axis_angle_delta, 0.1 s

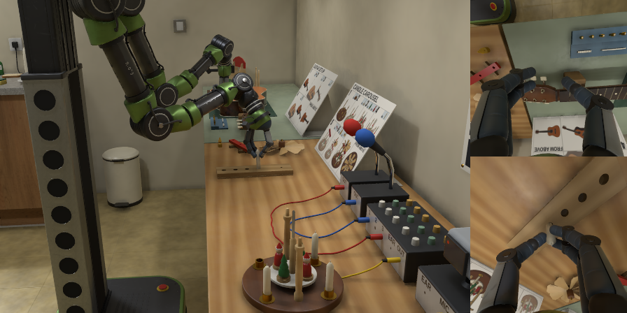R 528 3 75, 0 0 -100, -81 59 0, 3, tips 0 -10 145, 12 10 146, -12 9 145. L 443 540 173, 0 0 -100, 17 99 0, 40, tips 0 29 146, 12 -28 147, -12 -28 147. Base. Camera 353 -1539 576, 6 95 -31, 100 -7 -2

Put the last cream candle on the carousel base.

right position: -0.1 -0.8 4.1; rotation: -0.11 0.11 -0.99 0.5; gripper: 0.0; thumb: 0.0 0.6 -0.3; index: 0.0 -0.7 -0.3; middle: 0.0 -0.4 -0.2
left position: 0.0 0.0 0.0; gripper: 4.0; thumb: 0.0 0.1 0.0; index: 0.0 0.0 0.1; middle: 0.0 0.0 0.1
base: 0.0 0.0 0.0
